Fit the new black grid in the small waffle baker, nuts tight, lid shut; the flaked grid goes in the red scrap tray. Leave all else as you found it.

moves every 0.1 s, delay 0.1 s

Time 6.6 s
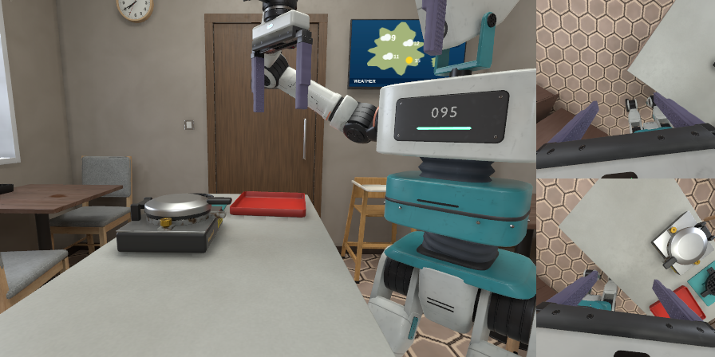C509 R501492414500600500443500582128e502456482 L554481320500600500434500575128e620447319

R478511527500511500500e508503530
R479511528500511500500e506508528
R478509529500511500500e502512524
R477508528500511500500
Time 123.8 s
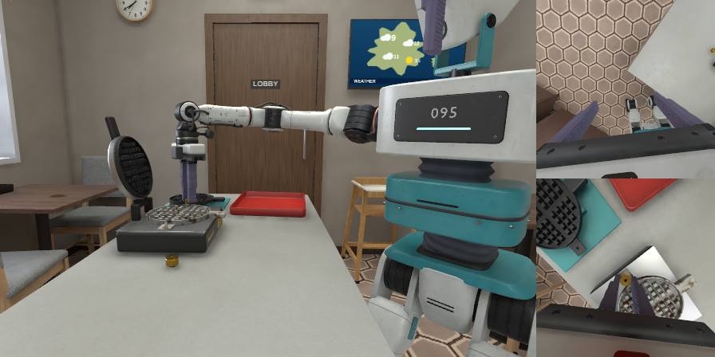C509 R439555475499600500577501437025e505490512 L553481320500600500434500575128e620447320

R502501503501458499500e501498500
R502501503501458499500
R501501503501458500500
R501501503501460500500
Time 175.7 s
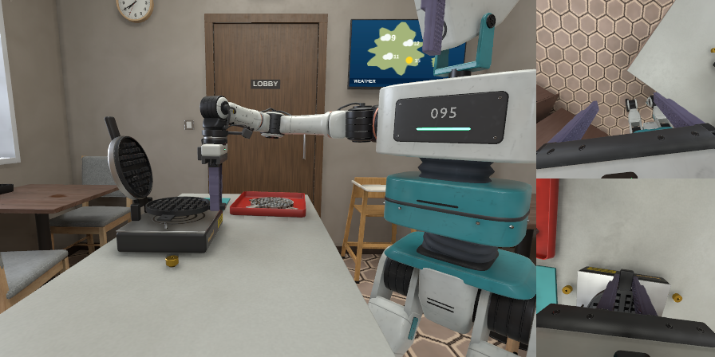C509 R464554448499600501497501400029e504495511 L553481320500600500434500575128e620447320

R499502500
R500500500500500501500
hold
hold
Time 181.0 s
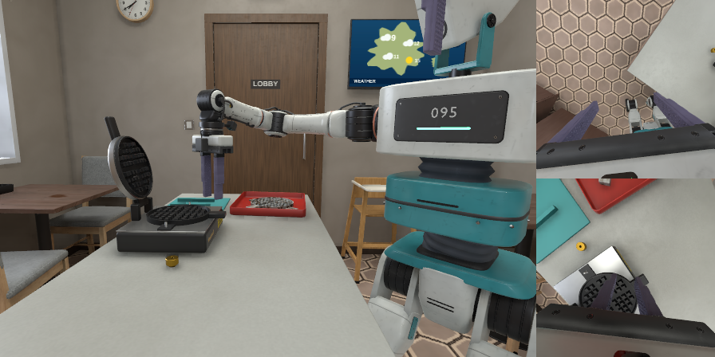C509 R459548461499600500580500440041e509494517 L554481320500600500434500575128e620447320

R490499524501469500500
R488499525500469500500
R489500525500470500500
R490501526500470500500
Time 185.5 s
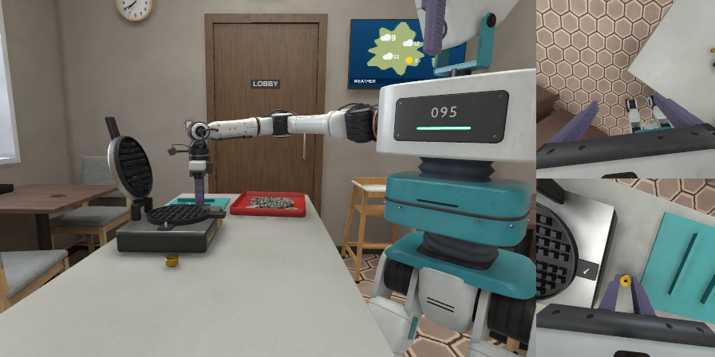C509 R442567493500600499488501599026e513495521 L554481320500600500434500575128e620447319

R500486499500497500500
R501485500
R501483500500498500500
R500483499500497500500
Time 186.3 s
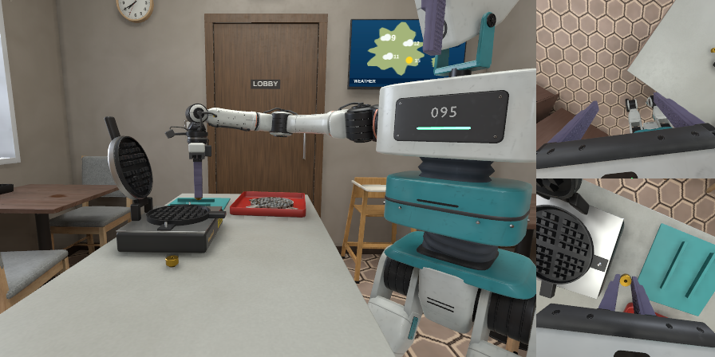C509 R442553492500600499481501598026e512494520 L554481320500600500434500575128e620447319

R499486487500497500500
R498489484
R498491484500498500500
R498494483500497500500
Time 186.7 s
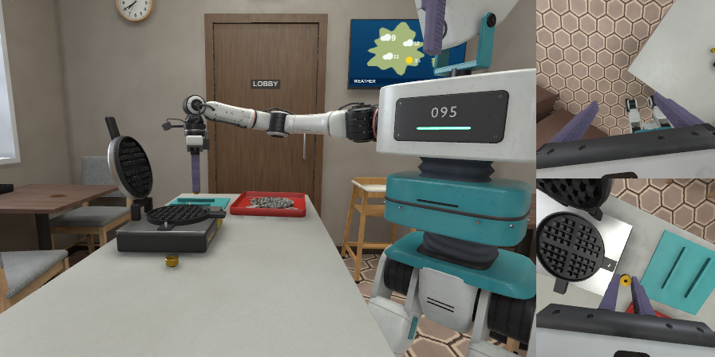C509 R441548486500600499478501597026e509494517 L554481320500600500434500575128e620447319

R498497483
R496500483500498500500
R496502484500498500500
R497503487500497500500
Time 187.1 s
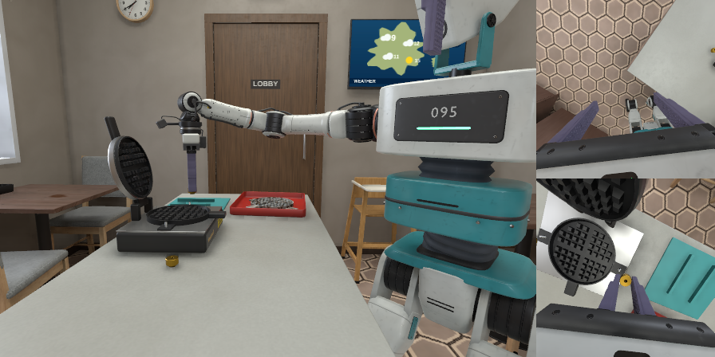C509 R440548478500600500474501597026e505495512 L554481320500600500434500575128e620447320

R497503491
R499506495500498500500
R501508497500498500500
R501505499
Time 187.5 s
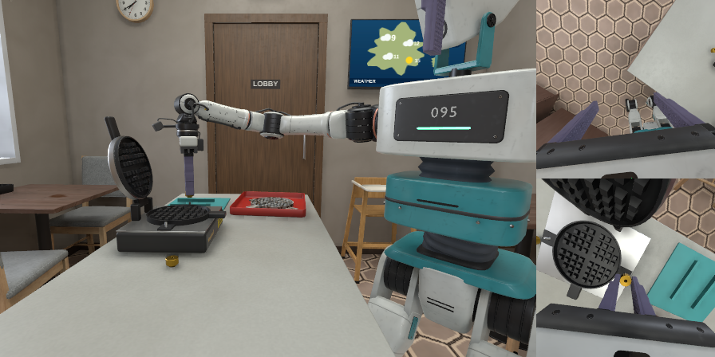C509 R439550475500600500471500596026e504496511 L554481320500600500434500575128e620447319

hold
R500500500
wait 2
R500501500
R500502500
R500503500
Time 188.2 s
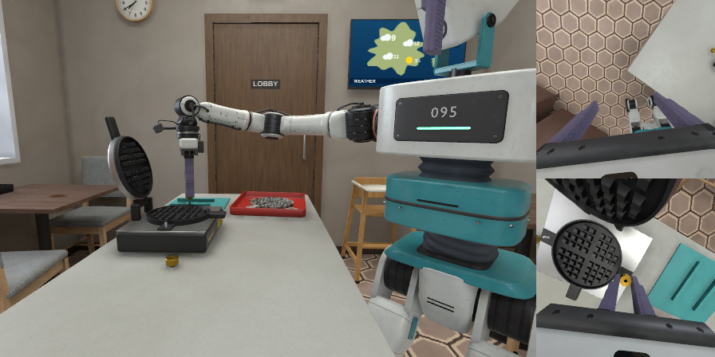C509 R439551475500600500471500596026e504496511 L554481320500600500434500575128e620447319

R500503500
R500503500
R500502500
R500501500
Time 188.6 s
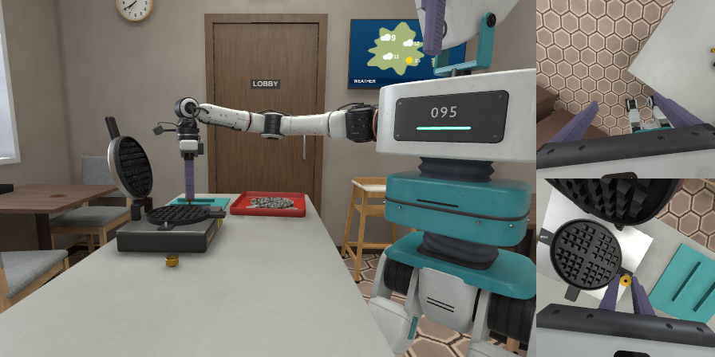C509 R439552475500600500471500596026e504496511 L554481320500600500434500575128e620447319

hold
hold
R500501500
hold
R500501500
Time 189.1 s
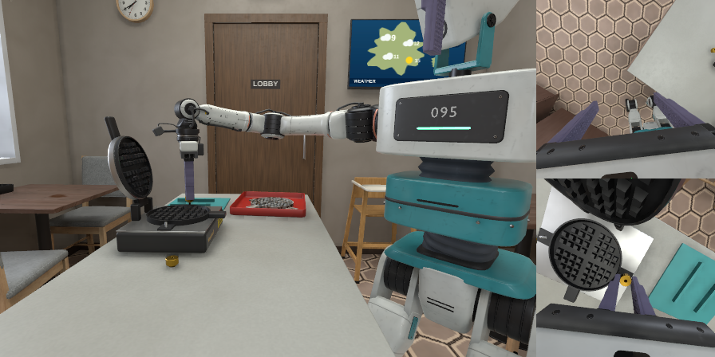C509 R439553475500600500471500596026e504496511 L554481320500600500434500575128e620447319

R499502500
hold
R499501500
R499501500
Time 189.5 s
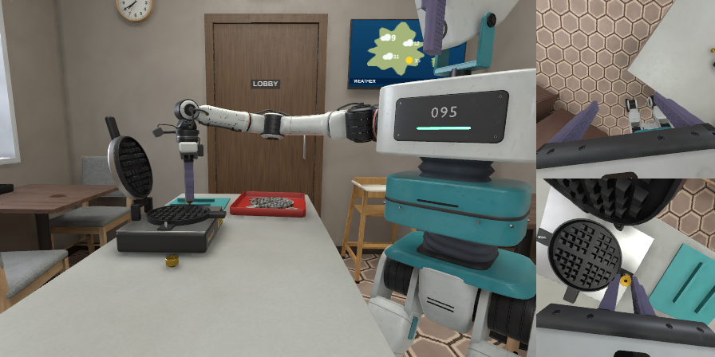C509 R439553475501600500471501596026e504496511 L554481320500600500434500575128e620447319

R499502500
hold
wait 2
R500501500
R500502500
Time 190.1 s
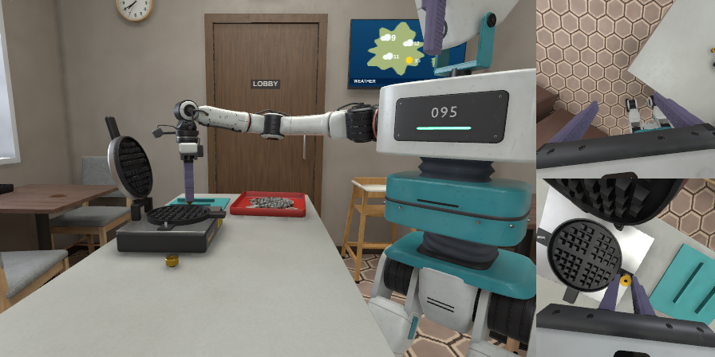C509 R439554475501600500471501596026e504496511 L554481320500600500434500575128e620447319

R500502500
R499502500
R499502500
hold
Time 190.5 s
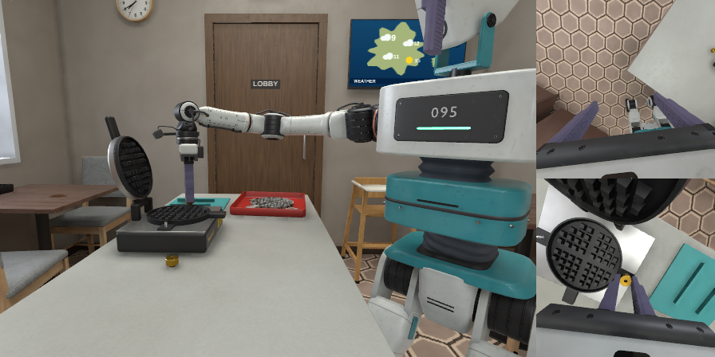C509 R439555475501600500471500596026e504497511 L554481320500600500434500575128e620447319

hold
R499503500500513500500
R499502501500527500500
R499502501500533500500
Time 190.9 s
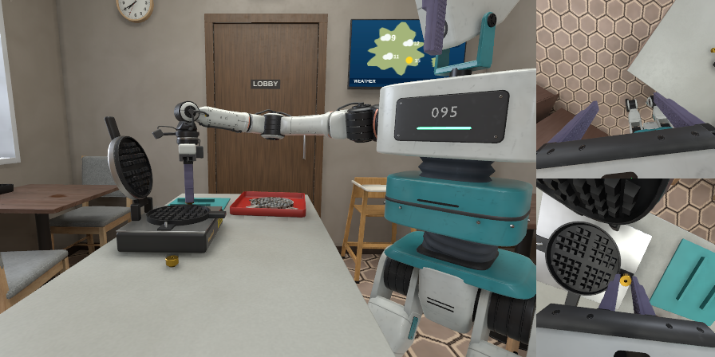C509 R439555475501600500490500599026e504497511 L554481320500600500434500575128e620447319

R499502501500533500500
R499502501500533500500
R499502501500534500500
R499502501500534500500
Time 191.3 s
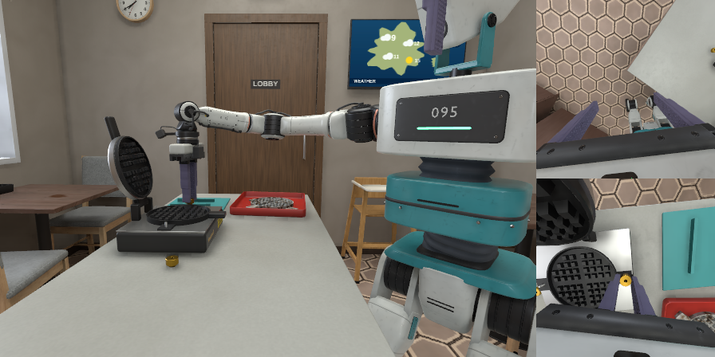C509 R439555475500600499539500592026e504497511 L554481320500600500434500575128e620447319

R499502501500533500500
R499502501500533501500
R499501501500532501500
R499502501500527500500
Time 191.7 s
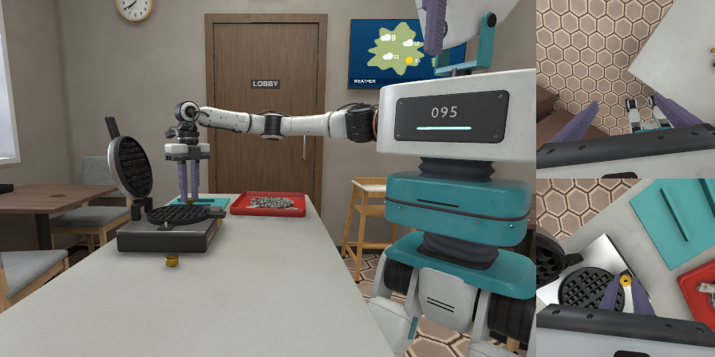C509 R439555475500600500577501563026e504497511 L554481320500600500434500575128e620447319

R499502501500523500500
R499502501500528500500
R500502501500535500500
R500502501500537500500e501497503
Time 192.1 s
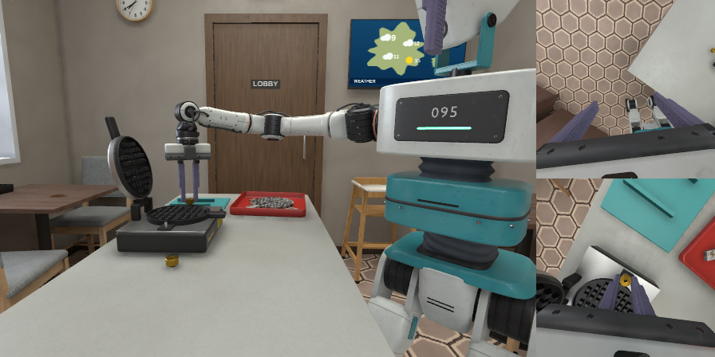C509 R439555475500600499597500525026e504497511 L554481320500600500434500575128e620447319

R500502501500538500500
R500502501500538500500
R500502501500538500500
R500502501500538500500
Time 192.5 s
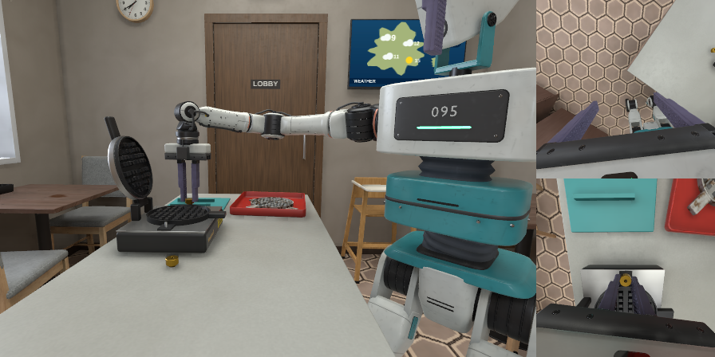C509 R439555475499600499595500469026e504496511 L554481320500600500434500575128e621447319

R500502501501538500500
R501502501501538500500
R501501501500538500500
R500501501500538500500
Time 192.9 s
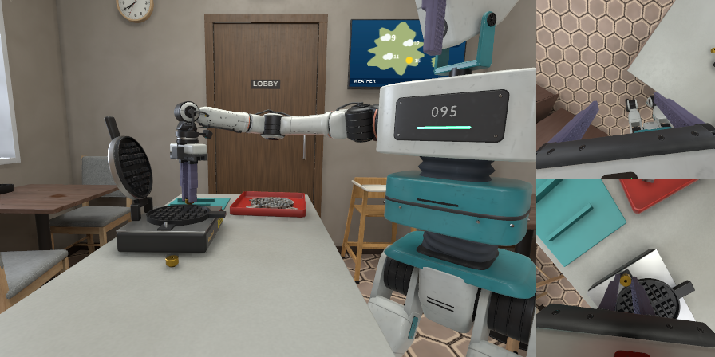C509 R439555475499600500563500422026e504497511 L554481320500600500434500575128e621447319

R500502501500538500500
R500502502500538500500
R500501502500537500500
R500501501500537499500
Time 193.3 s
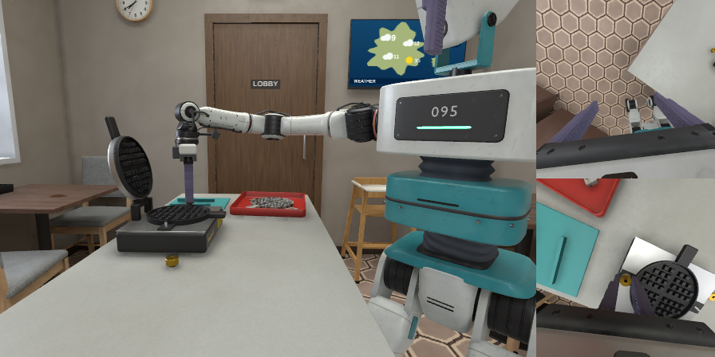C509 R439555475499600500511500401026e504497511 L554481320500600500434500575128e621447319

R501501501500538499500
R500501501500538500500
R500502501500536500500
R500502501500529500500
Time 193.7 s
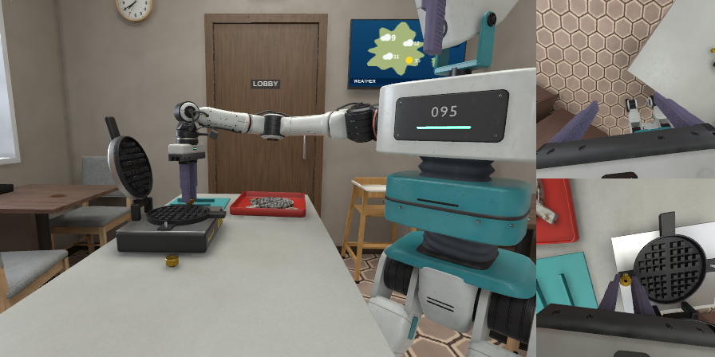C509 R439555475500600500456500410026e504497511 L554481320500600500434500575128e620447319

R500502501500523500500
R500502500500526500500
R501502500500531500500e500497500 Le500500501
R500502500500533500500
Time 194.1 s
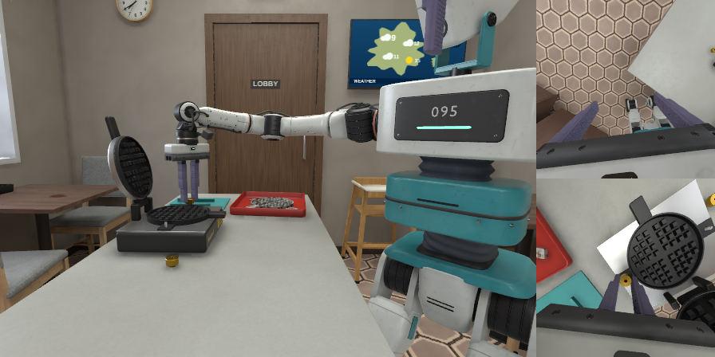C509 R439555475500600501424500436026e504497511 L554481320500600500434500575128e621447319

R500502500500534499500
R500502500500534500500
R500502500500534500500
R500502500500534500500
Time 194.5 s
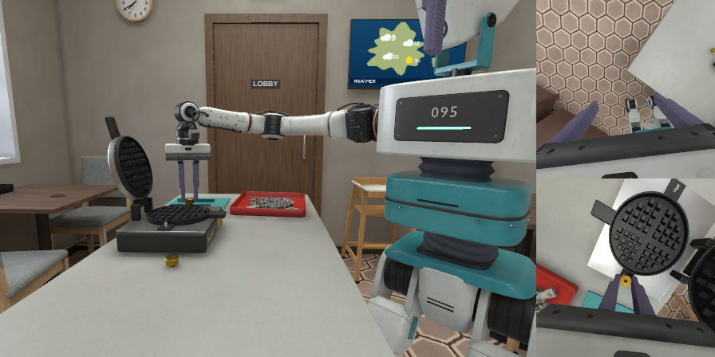C509 R439555475500600500402500482026e504497511 L554481320500600500434500575128e621447320

R500502500500534500500
R500502500500534500500
R500501500500534500500
R500501500500534500500
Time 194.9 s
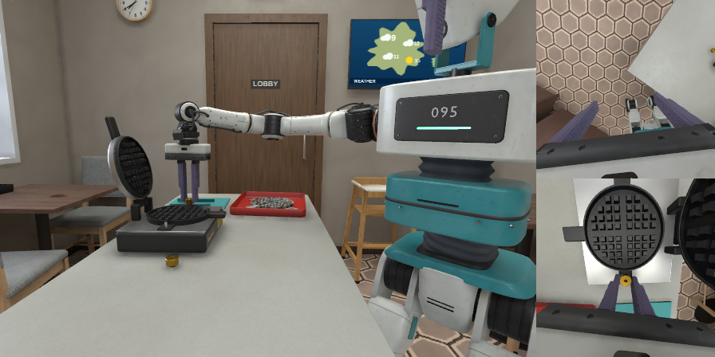C509 R439555475500600500406500533026e504497511 L554481320500600500434500575128e621447320

R500501500500531500500
R500501500500519500500
R500501500500507500500
hold
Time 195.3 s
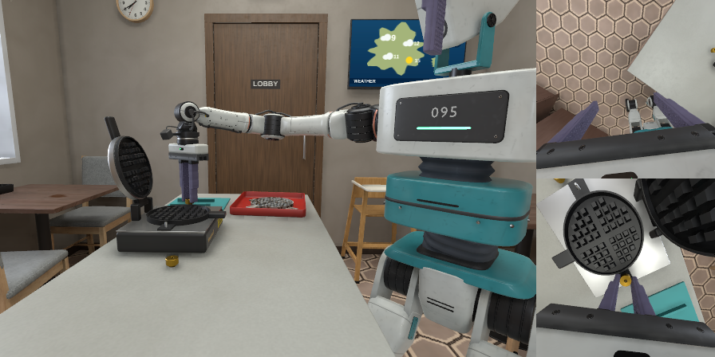C509 R439555475500600500420500560026e504497511 L554481320500600500434500575128e621447320

hold
R499499500
R499498500
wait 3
R499500500500500500514
R499500500500500500512
hold
hold
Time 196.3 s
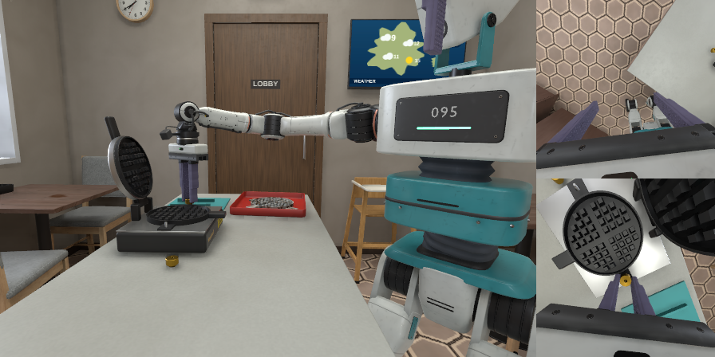C509 R439555475501600500420500560032e504497511 L554481320500600500434500575128e621447320

R500500500
hold
R500500500500496500500
R500500500500479500500
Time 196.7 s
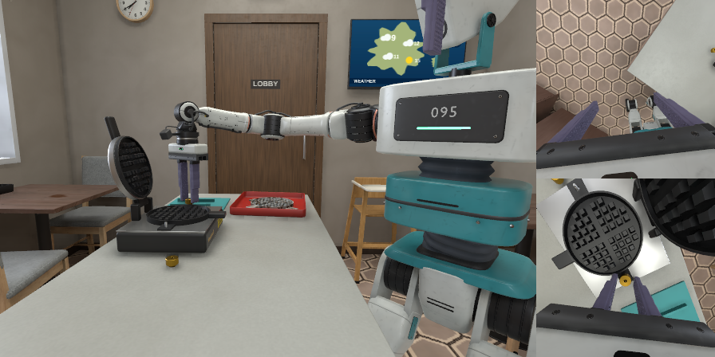C509 R439555475501600500419500558038e504497511 L554481320500600500434500575128e621447320

R500501500500461500500
R500500500500452500500
R500500500500450500500
R500500499500450500500
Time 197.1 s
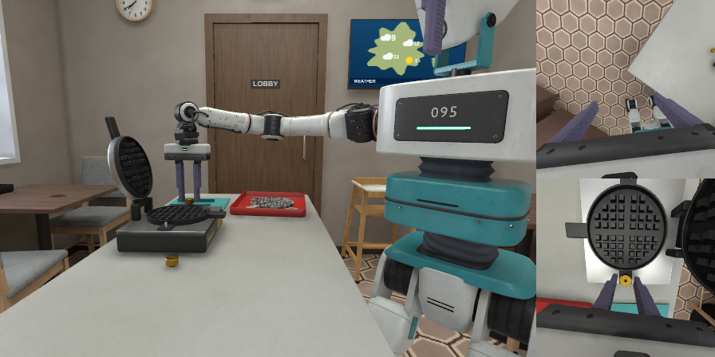C509 R439555475500600501400500495038e504497511 L554481320500600500434500575128e621447320

R500500499500451500500
R500500500500451500500
R500501501500450500500e500497501
R500501501500450500500
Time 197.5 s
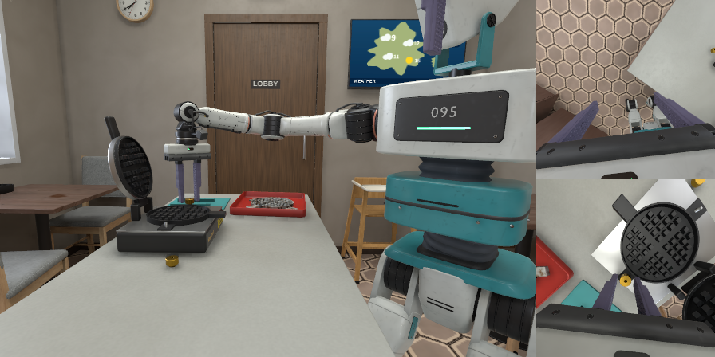C509 R439555475500600501430501428038e504497511 L554481320500600500434500575128e621447319

R500500500500451500500
R500500500500451500500
R500500500500450500500
R500499500500450500500
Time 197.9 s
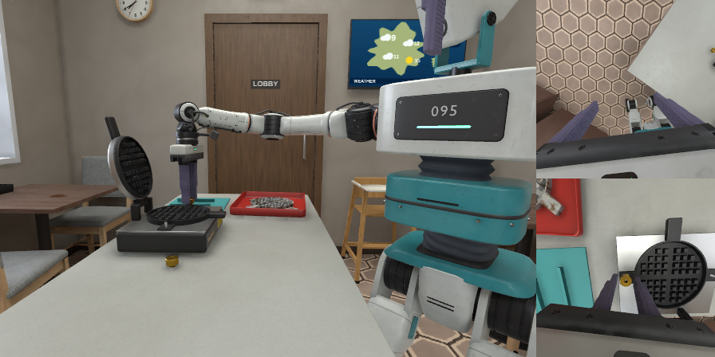C509 R439555475500600501498501400038e504497511 L554481320500600500434500575128e621447319

R500499500500451500500
R500500500500451500500
R500500500500450500500
R501500500500450500500
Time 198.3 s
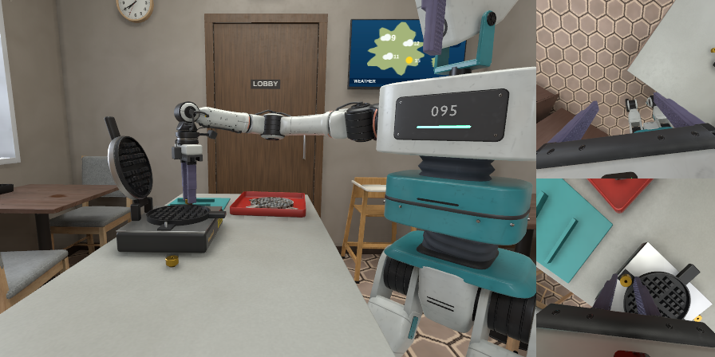C509 R439555475499600500567501426038e504497511 L554481320500600500434500575128e621447319

R501500500500451500500
R500500500500451500500
R500500500500450500500
R500500500500450500500
